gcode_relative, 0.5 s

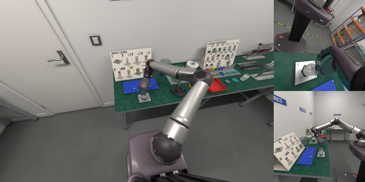R 479 4 891, -2 4 -100, -85 53 4, 15, tips 15 33 124, 23 62 125, 6 64 125, -10 41 61, -22 40 56. Base. Head -9 52. Camera 17 141 1517, 61 -9 -79, -15 -99 0

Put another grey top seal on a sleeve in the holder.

G91 G1 X0.2 Y0.5 Z-6.1 A0.0 B0.0 C0.0 S0.4
